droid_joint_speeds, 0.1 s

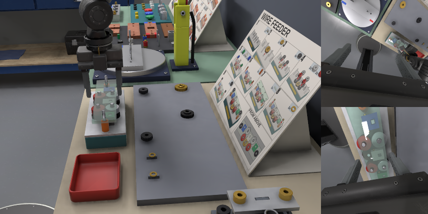R joints 89 39 -117 129 -69 -18 -77, 374 -261 102, 0 0 -100, 96 -27 0, 69. L joints 143 -4 -120 95 -50 49 -167, 457 -10 447, 0 0 -100, 0 -100 0, 110. Torso joints 856. Camera 196 -1110 504, 33 82 -47, 93 -38 -2

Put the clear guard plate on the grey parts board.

[-0.07, -0.12, -0.04, -0.10, -0.04, -0.03, 0.04, 0.40, 0.00, 0.01, 0.00, 0.01, 0.00, -0.01, 0.00, 0.00, 0.001]
